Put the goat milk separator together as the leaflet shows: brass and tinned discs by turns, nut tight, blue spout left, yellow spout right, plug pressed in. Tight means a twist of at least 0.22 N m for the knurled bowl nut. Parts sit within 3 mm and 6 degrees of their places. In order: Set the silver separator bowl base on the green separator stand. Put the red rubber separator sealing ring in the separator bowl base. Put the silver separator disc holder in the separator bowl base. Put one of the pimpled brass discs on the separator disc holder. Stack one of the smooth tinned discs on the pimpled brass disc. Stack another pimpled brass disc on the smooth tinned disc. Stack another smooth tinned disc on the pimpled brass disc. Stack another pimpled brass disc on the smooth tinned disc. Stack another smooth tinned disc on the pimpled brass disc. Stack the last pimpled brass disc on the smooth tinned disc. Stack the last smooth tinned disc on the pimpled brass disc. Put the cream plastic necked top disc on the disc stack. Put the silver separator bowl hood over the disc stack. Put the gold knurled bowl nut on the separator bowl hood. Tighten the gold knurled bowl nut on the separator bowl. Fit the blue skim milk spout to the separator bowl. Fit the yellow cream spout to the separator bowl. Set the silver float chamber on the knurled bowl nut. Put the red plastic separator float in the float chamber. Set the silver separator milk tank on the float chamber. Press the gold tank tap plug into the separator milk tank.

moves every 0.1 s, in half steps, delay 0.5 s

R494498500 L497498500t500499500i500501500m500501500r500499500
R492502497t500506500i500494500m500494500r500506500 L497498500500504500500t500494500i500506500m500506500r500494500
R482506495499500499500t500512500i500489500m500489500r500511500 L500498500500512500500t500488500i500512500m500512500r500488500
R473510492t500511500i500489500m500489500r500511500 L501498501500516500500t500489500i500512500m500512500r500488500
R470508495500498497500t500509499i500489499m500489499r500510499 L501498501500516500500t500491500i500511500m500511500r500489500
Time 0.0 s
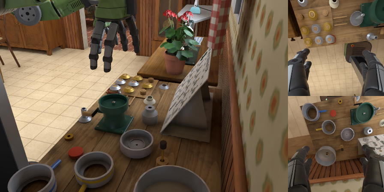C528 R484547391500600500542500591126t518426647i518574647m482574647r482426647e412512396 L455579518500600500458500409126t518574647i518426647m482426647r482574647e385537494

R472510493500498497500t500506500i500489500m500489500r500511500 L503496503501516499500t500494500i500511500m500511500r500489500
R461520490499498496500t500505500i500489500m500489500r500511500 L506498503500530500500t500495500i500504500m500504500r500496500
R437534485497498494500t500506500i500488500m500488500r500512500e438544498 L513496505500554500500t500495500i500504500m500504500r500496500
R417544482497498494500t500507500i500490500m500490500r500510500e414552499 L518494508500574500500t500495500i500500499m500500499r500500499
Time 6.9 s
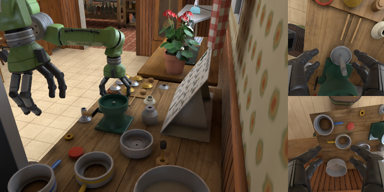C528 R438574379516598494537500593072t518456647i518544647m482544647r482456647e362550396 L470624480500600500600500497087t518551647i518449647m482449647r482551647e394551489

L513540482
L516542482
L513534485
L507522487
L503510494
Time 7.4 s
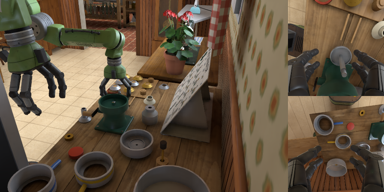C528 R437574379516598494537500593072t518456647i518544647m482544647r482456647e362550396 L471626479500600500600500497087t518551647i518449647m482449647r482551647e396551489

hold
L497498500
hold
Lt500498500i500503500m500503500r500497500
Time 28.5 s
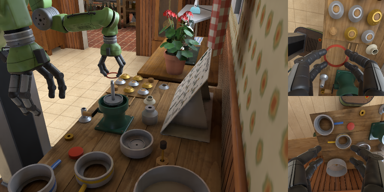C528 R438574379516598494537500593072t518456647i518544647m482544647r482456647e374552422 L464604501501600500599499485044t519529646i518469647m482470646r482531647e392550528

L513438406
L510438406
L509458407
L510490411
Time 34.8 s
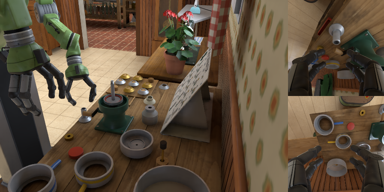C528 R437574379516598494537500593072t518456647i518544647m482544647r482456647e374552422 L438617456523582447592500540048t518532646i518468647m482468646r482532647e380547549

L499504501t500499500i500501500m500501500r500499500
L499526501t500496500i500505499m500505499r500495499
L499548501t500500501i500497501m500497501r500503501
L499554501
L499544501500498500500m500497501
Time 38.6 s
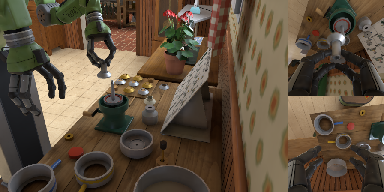C528 R438574378516598494537500593072t518456647i518544647m482544647r482456647e374552422 L470574449523582447592500540016t518516646i518484646m482493642r482504641e397546526

hold
hold
hold
L499500501
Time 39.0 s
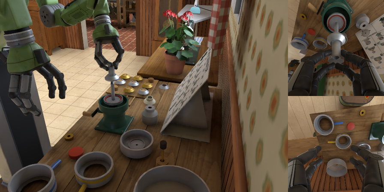C528 R437574379516598494537500593072t518456647i518544647m482544647r482456647e374552422 L472576448523582448592500540016t518516646i518484646m482493642r482504641e398547525

hold
hold
L499498501
hold
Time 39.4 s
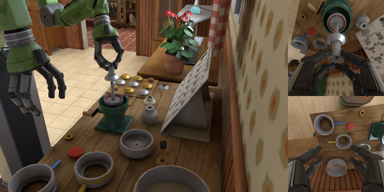C528 R437574379516598494537500593072t518456647i518544647m482544647r482456647e374552422 L472576448523582448592500540016t518516646i518484646m482493642r482504641e398547525

L499512501
L499534501
L499554501
L499564501501500499500
L499568501
L499566501
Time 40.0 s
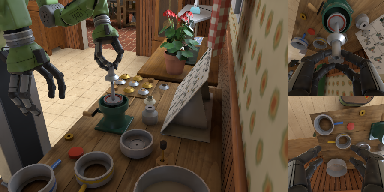C528 R437574379516598494537500593072t518456647i518544647m482544647r482456647e374552422 L472577448523582448591500540016t518516646i518484646m482493642r482504641e398547525

L499556501
L497538500
L497518500
L499506501
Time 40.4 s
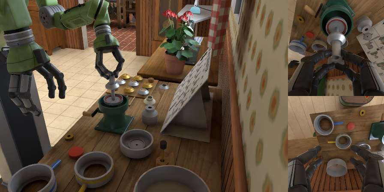C528 R437574379516598494537500593072t518456647i518544647m482544647r482456647e374552422 L472589448523582448592500540016t518516646i518484646m482493642r482504641e396549527

hold
hold
Lt500488495i500516494m500508496r500494497
Lt500496498i500506498m500503498r500498499
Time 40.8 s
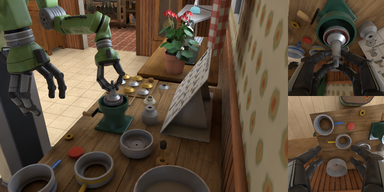C528 R437574379516598494537500593072t518456647i518544647m482544647r482456647e374552422 L472599448523582448592499540016t518516646i518484646m482493642r482504641e396550527

Lt500501500i500499500m500499500r500501500
Lt500501500i500499500m500499500r500501500
Lt500502500i500498500m500498500r500502500
Lt500502500i500498500m500498500r500502500
Lt500506500i500494500m500492501r500509502
Lt500511501i500489501m500484503r500518504
Lt500514500i500486500m500479503r500523504
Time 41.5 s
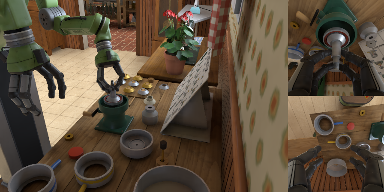C528 R437574379516598494537500593072t518456647i518544647m482544647r482456647e374552422 L472600448523582448592499540021t518518646i518482646m482491643r482506641e396550527

Lt500510500m500483502r500519503
Li500494500m500489501r500512502
hold
L499496501
L497474503
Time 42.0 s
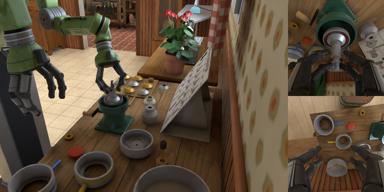C528 R437574379516598494537500593072t518456647i518544647m482544647r482456647e374552422 L472600448523582448592499540041t518529647i518472647m482477645r482521645e396550527

L496454507500498500500r500501500
L492448529506492503500
L485458558510484507500
L481490579512478510500
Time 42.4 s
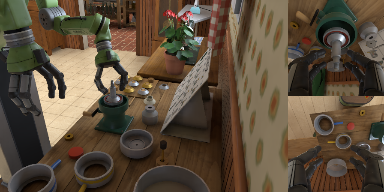C528 R437574379516598494537500593072t518456647i518544647m482544647r482456647e374552422 L472600448523582448592499540052t518534646i518466646m482467646r482533646e396550527

L479524588515474510500
L479540594515474510500
L479544594515474510500
L484546594515472513500
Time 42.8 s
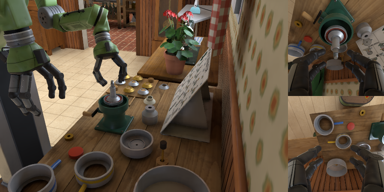C528 R437574379516598494537500593072t518456647i518544647m482544647r482456647e374552422 L470590456525585454588500548052t518534646i518466646m482467646r482534646e393548529

L491546593517470515500
L501548592517470515500
L510550589515468516500
L524552587516468517500
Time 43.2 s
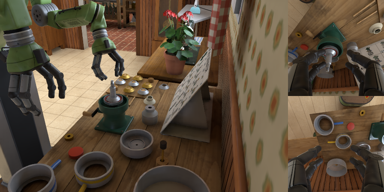C528 R437574379516598494537500593072t518456647i518544647m482544647r482456647e374552422 L465598476525591468577501563052t518534646i518466646m482467646r482534646e384547534

L534552583515468519500
L544552579514466520500
L551552575514466520500
L553548571514468517500
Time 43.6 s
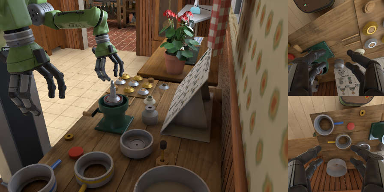C528 R437574379516598494537500593072t518456647i518544647m482544647r482456647e374552422 L466608493520596481563502577052t518534646i518466646m482467646r482534646e381546532

L549544564512472516500
L531540542508482512500
L515532522504490504500
L503520509
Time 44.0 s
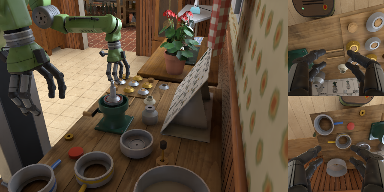C528 R437574379516598494537500593072t518456647i518544647m482544647r482456647e374552422 L474619510508599493543502590052t518534646i518466646m482467646r482534646e393549526

hold
hold
hold
L500516500
